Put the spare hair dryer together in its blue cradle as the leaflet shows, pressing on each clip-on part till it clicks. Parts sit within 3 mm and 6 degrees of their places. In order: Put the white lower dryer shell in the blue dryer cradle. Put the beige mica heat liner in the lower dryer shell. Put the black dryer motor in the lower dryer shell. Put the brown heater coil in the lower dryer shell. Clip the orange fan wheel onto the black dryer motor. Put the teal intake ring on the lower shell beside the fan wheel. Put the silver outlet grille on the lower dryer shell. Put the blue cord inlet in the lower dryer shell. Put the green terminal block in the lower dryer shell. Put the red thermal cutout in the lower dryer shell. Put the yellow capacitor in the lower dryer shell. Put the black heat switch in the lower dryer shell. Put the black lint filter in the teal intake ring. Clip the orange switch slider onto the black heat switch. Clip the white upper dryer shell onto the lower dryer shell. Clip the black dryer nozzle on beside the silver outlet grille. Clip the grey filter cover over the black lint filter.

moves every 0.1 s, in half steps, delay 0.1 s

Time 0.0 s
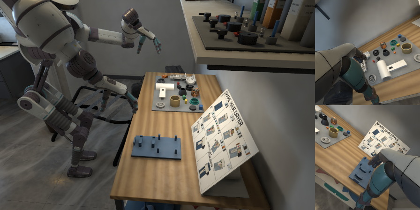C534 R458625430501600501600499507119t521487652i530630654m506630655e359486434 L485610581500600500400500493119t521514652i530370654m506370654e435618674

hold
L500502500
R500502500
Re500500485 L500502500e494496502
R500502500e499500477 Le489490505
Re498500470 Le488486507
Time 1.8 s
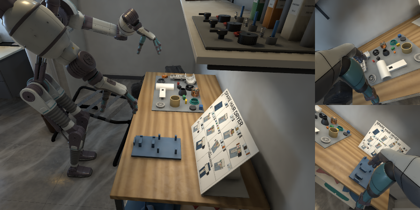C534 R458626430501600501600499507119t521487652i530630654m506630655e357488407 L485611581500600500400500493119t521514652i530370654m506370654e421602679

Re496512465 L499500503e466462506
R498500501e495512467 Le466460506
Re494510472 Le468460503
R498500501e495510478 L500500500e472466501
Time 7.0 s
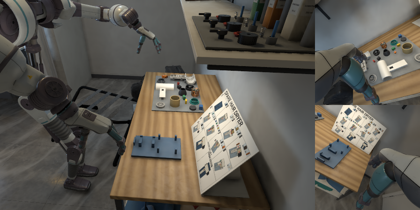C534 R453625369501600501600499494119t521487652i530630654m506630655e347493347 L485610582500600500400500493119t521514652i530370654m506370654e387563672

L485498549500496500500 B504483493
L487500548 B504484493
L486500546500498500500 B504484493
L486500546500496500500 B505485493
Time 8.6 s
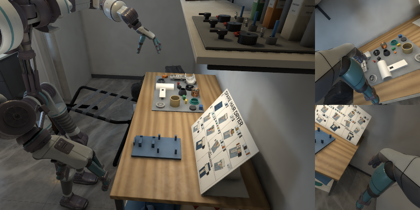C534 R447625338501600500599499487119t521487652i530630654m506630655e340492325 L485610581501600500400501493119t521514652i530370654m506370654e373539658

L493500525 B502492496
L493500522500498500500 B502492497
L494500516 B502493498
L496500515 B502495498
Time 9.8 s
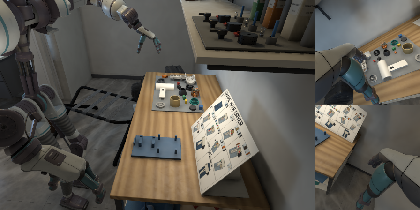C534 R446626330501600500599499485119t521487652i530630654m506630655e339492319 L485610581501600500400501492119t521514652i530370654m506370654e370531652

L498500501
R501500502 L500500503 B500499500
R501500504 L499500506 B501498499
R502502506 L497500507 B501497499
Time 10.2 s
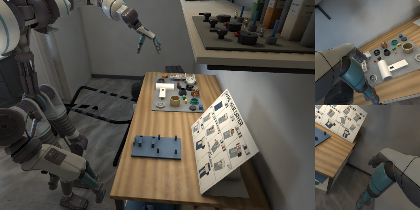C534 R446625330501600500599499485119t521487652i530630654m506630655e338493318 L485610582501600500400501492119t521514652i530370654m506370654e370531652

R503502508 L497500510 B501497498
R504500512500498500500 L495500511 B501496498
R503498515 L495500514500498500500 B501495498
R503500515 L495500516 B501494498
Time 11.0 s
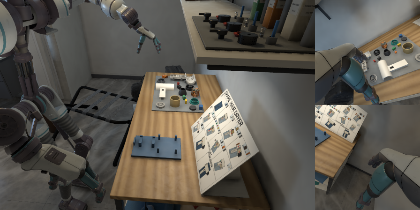C534 R446625330501600500599499485119t521487652i530630654m506630655e337495313 L485610582500600500400500492119t521514652i530370654m506370654e369526648

R506500525500498500500 L492500529500498500500 B503490496
R506500528 L490498530 B503490496
R507502530500498500500 L490500533500498500500 B503490495
R509500531 L490500533500498500500 B503489495
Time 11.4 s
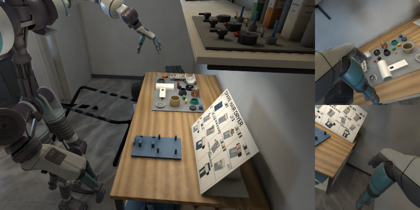C534 R446626330501600500599499485119t521487652i530630654m506630655e336498307 L485610582500600500400500493119t521514652i530370654m506370654e367520642

R509500531500498500500 L490500536 B503488495
R510500535502496499500e513510497 L490500539500498500500 B503487494
R510502535e512510496 L488500540500496500500 B504486494
R510500535500498500500e508516494 L488498540 B504486494
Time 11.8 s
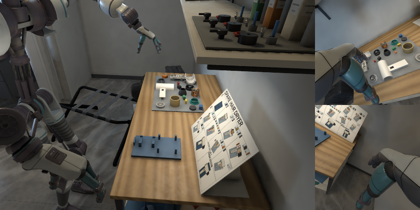C534 R446626331501600500599499485119t521487652i530630654m506630655e335500302 L485611582500600500400500493119t521514652i530370654m506370654e365516637

R510500538500498500500e508516494 L488498540500498500500 B504486494
R510502541e513516494 L487502544500498500500 B504485493
R510500541500496500500e513520494 L487500547500496500500 B504485493
R512498542 L487498544 B504485493
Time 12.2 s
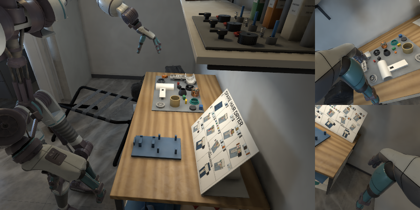C534 R446626330501600500599499485119t521487652i530630654m506630655e335503295 L485611582500600500400500493119t521514652i530370654m506370654e364510629

R510500544 L486498546500498500500 B504484493
R510500543500498500500 L485500547500496500500 B504483493
R512500542500496500500 L486498549 B505483493
R512500545502496499500 L485500547500498500500 B505484492
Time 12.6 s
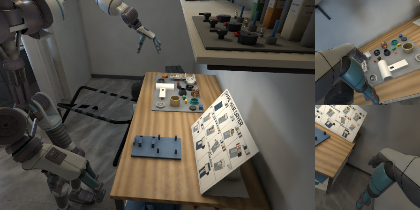C534 R446625330501600500599499485119t521487652i530630654m506630655e336508285 L485610582500600500400500492119t521514652i530370654m506370654e363504618

R512500545502496499500 L486502551500498500500 B505483492
R512500548 L487502552500496500500 B504483492
R511500546500498500500 L484498551500496500500 B504483493
R512500546500496500500 L483498550500496500500 B504483493
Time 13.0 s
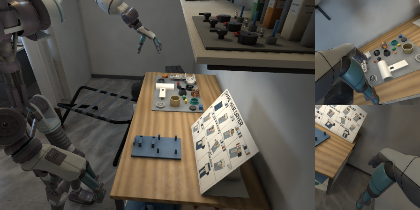C534 R446625330501600500599499485119t521487652i530630654m506630655e338510279 L485611582500600500400500493119t521514652i530370654m506370654e363500611

R512500546500496500500 L485500552e482484495 B505482492
R514500547 L487500550500498500500 B505482492
R512500546500496500500 L487500550500496500500 B505483492
R513500546 L484500550 B505483492
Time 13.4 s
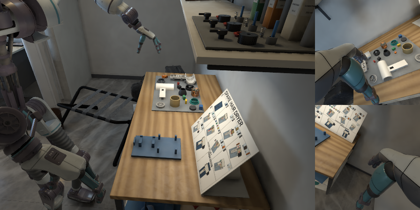C534 R446625330501600500599499485119t521487652i530630654m506630655e344508273 L485610582500600500400500493119t521514652i530370654m506370654e363496602

R512500547500496500500 L485500551500496500500 B504483492
R512500547 L485500551 B504483493
R511500545501496499500 L484498549500498500500 B504484493
R512500544 L485500548500496500500 B505484493
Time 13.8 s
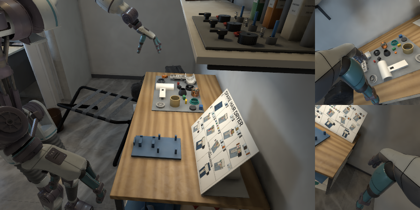C534 R446625330501600500599499485119t521487652i530630654m506630655e350507267 L485611582500600500400500493119t521514652i530370654m506370654e365491592

R511500542 L487502547 B505484493
R511500542501498501500 L487500547 B504484493
R512500542500496500500 L488498547501498499500 B504484493
R509500542500496500500 L485498547501496499500 B504485493
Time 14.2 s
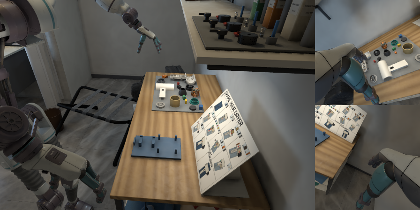C534 R446625330501600500599499485119t521487652i530630654m506630655e356506262 L485611582500600500400500493119t521514652i530370654m506370654e366489584

R508500541 L485500544500496500500e486504503 B504485493
R511500538500498500500 L487502543e485508505 B504486493
R511500538500496500500 L488500541500498500500e480514506 B504486494
R508502535 L489500539500498500500 B503487494
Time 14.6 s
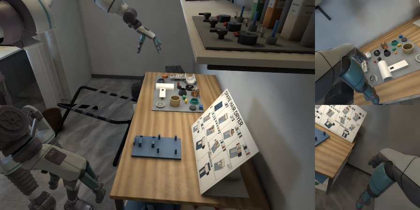C534 R446625330501600500599499485119t521487652i530630654m506630655e362505258 L485610582501600500400501493119t521514652i530370654m506370654e366490577

R510498534501498499500 L490500537500498500500 B503487495
R508498532501498499500 L487500535500496500500 B503488495
R507500531500498500500 L489500533 B503489495
R509500529500498500500 L492500530 B503490495
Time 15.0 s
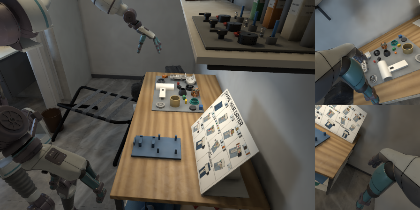C534 R446625330501600501599499485119t521487652i530630654m506630655e367505254 L485610582500600500400500493119t521514652i530370654m506370654e363494573

R508500526500498500500 L495502530 B503490495
R507500525500498500500 L492502530500498500500 B503490496
R506500524500498500500 L492500525 B502491496
R504500520 L491498522500498500500 B502492497
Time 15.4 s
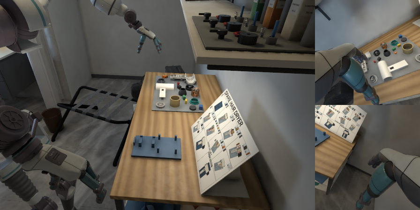C534 R446625330501600500599499485119t521487652i530630654m506630655e372505252 L486611582501600500400501493119t521514652i530370654m506370654e361499569

R504500520500498500500 L493498520 B502493497
R504500520 L496500520500498500500 B502494497
R505500515 L496502517 B501495497
R505500512 L497502516 B501495498
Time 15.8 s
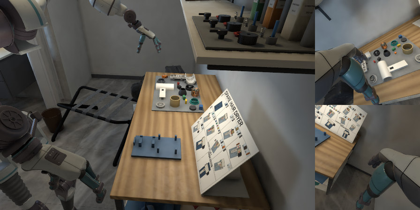C534 R446625330501600500599499485119t521487652i530630654m506630655e374505250 L486610581501600500400501493119t521514652i530370654m506370654e361501567

R502500510 L497500513 B501496498
R501500508 L496500507 B501497499
R500500506 L499500504 B501498499
R502500504500498500500 L499500504
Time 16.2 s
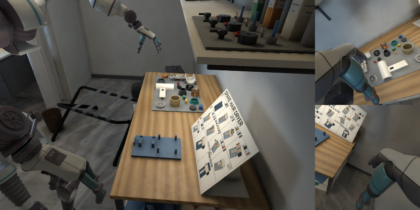C534 R445626330501600500599499485119t521487652i530630654m506630655e375505250 L485610581501600500400501493119t521514652i530370654m506370654e360502566

L500500503
R502500501
hold
hold
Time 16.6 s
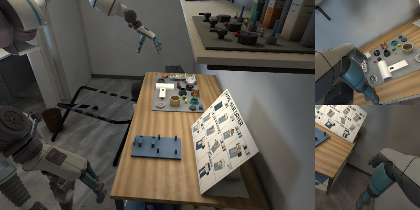C534 R446626330501600500599499485119t521487652i530630654m506630655e375505250 L486610582501600500400501493119t521514652i530370654m506370654e360502566

hold
E501500
E513502
E536506
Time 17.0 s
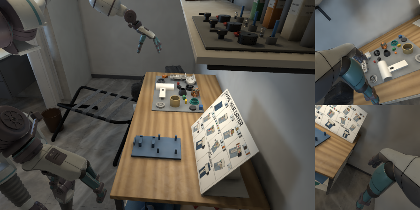C534 R446626330501600500599499485119t521487652i530630654m506630655e375505250 L486610582501600500400501493119t521514652i530370654m506370654e360502565

E567511
E599516
E627521
E647524
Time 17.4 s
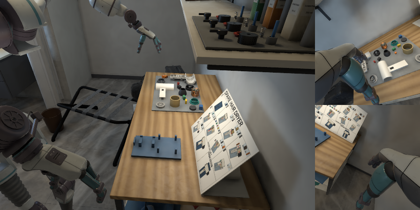C534 R446626330501600500599499485119t521487652i530630654m506630655e375505250 L486610582501600500400501493119t521514652i530370654m506370654e360502565

E657526
E657526
E648524
E629521
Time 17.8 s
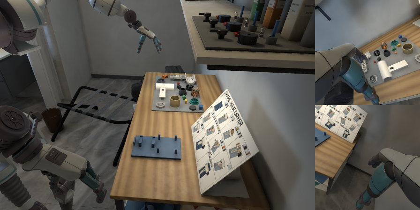C534 R446626330501600500599499485119t521487652i530630654m506630655e375505250 L486610582501600500400501493119t521514652i530370654m506370654e360502565

E602516
E568511
hold
hold
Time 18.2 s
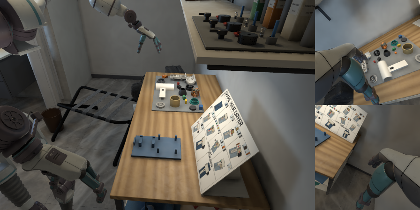C534 R446626330501600500599499485119t521487652i530630654m506630655e375505250 L486610582501600500400501493119t521514652i530370654m506370654e360502565

hold
hold
hold
hold
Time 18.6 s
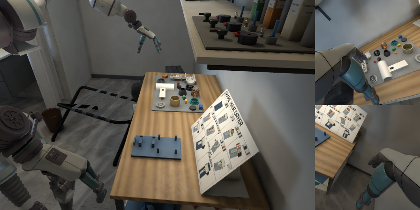C534 R446626330501600500599499485119t521487652i530630654m506630655e375505250 L486610582501600500400501493119t521514652i530370654m506370654e360502565

hold
R498506496506502501500t500503501i500497501m500497500 L504494500505504499500t500497501i500503501m500503500
R495512490514504504500t500506501i500493501m500493500 L510490503510510499500t500494501i500507501m500507500
R489516475522508506500t500510501i500490501m500490500 L517494503517516499500t500490501i500510501m500510500
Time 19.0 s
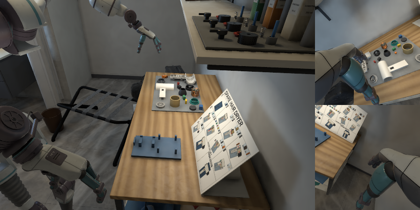C534 R446626330500600502599500485119t521487652i530629654m506630654e374506249 L486610582501600501400501494119t521513652i530371654m506370654e360502565

R488516462528510508500t500511500i500490500m500489500 L523504504524520496500t500489500i500510500m500511500
R484514453534512506500t500510500i500491500m500489500 L525512505528524496500t500489500i500509500m500511500
R482510448536512505500t500510500i500490500m500489500 L524516507530526497500t500490500i500510500m500511500
R478510443538512506500t500510500i500490500m500489500 L524518507530526497500t500490500i500510500m500511500
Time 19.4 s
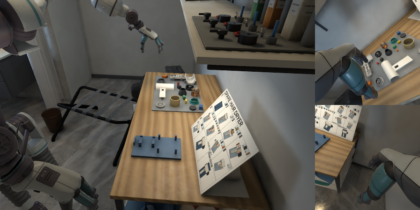C534 R443629324496598521597508479096t522500653i530616655m506617654e360510242 L490611584504599516400503509096t522500653i530384655m506383654e364501565

R479510438535512507500t500511500i500490500m500489500 L522520506528526496500t500489500i500510500m500511500
R474508431536514505500t500512500i500490500m500489500 L522520506528526496500t500489500i500510500m500511500
R468506425536514503500t500511500i500489500m500489500 L523520509528526496500t500499500i500501500m500501500
R456502418532514498500t500510500i500489500m500489500 L521522508528526496500t500491500i500506500m500503500
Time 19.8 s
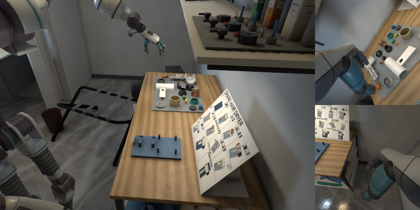C534 R438631310496587550594520474066t522515653i530602655m506601655e338510238 L496615586513592537405501531067t522486653i530398655m506399654e372501565

R445498413527514493500t500509500i500489500m500489500 L518522509528526496500t500499500i500502500m500502500
R427496416521510485500t500509500i500489500m500489500 L515522509528526496500t500496500i500504500m500505500
R413500431513506478500t500509500i500489500m500489500 L518520509528526496500t500496500i500503500m500502500
R409512473509500473500t500509500i500489500m500489500e370550492 L516520508527526498500t500487499i500509499m500504499
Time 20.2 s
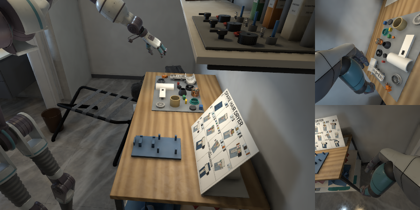C534 R426630293507576565594517469041t522526653i530587655m506587655e321503239 L501619588525582551413496549061t522483653i530401655m506401655e373507567

R413526518507494469500t500510500i500489500m500489500e368586491 L514518508527526498500t500499500i500501500m500501500
R427538556507490469500t500510500i500493500m500489500e382612495 L515520506529526499500
R442546582508486472500t500511500i500493500m500495500e408622498 L518524506529526499500
R459548596506484474500t500500499i500496499e435624503 L520524510527526498500
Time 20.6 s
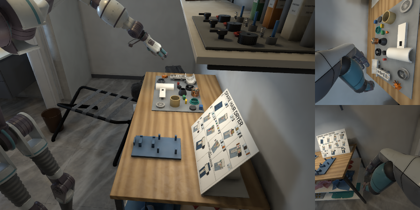C534 R411634296520570569596499472019t522536653i530576655m506575655e300518238 L504622590536572560422487562055t522478653i530404655m506403654e373513569

R468544600507486476500t500507498i500491498m500496499 L520524510526526499500
R474542601508486479500t500502500i500498500m500498500 L517522510526528499500
R479546602507488481500m500499500 L515522509529528499500
R486546601509490482500t500501501 L513520510529528499500
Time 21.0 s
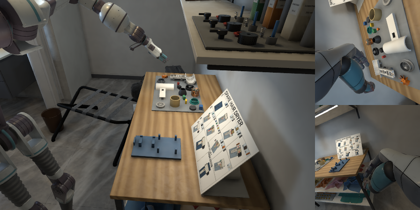C534 R404643317525562574597483482006t522543652i530569654m506571654e286546240 L509627592549559564436475572058t522481653i530403655m506403654e375519569

R497542603508490484500t500504499i500498499m500499499 L514520508526528499500
R513542603507492485500t500502500i500501500m500501500 L514522511525528501500
R525540602506496490500i500501500m500501500 L519524511528528500500
R541536595507502492500 L517522510528528500500
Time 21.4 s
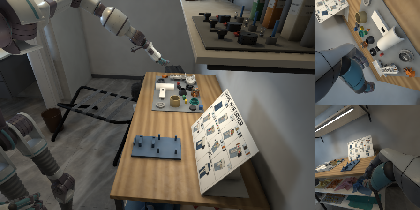C534 R404653341528554579595470487005t522545653i530570654m506571654e279584253 L513631595564544563453458578058t522481653i530403655m506403654e379525570

R554532588507506497500 L514518511527528502500
R568526581506512501500 L512518512526528504500
R580520569505516503500 L513518510526528504500
R583518552504518505500 L515518509526528504500
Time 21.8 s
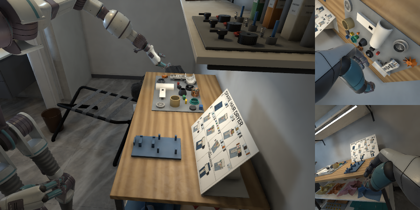C534 R414659358532550581593468482006t522545653i530571655m506572654e281605264 L516634596575535556468444577058t522481653i530403655m506403654e382527570

R578518537503516507500m500499500 L514516511526528504500
R562518525502514508500 L513516513525528505500
R545520515500512507500 L512514512525528505500
R523516504500508504500 L511514509525528505500
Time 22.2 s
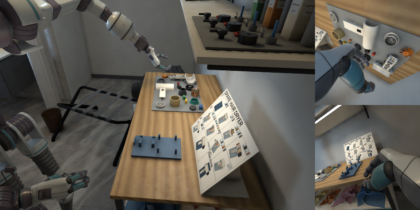C534 R430662368538548579592473472006t522545653i530571655m506571654e285626281 L520637598585527545486430570058t522481653i530403655m506403654e387528569

R507506500 L510512511526528506500
L509512512525528508500
L511512509525528508500
L511510509523524509500
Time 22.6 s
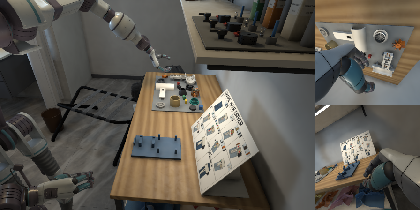C534 R433664368540549577592475469006t522545653i530571655m506571654e285630287 L522640600593524529505416554058t522481653i530403655m506403654e395529567

L508506510519520507500
L504504505511512504500
hold
L500500500502500501500
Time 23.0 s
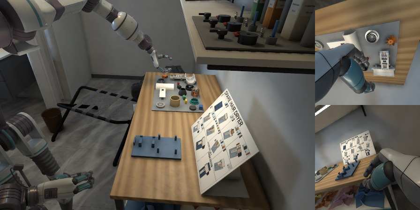C534 R433664368540549577591475469006t522545653i530571655m506571654e285630287 L524642601595525520515411543058t522481653i530403655m506403654e398529567

hold
L500500500500500500500
hold
hold
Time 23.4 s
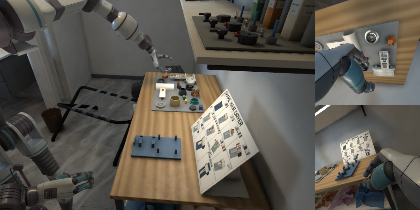C534 R433664368540549577591475469006t522545653i530571655m506571654e285630287 L524642601595526520515411543058t522481653i530403655m506403654e398529567

L502502504506508501500
L506504506515516507500
L507506509521522508500
L507506511524526510500
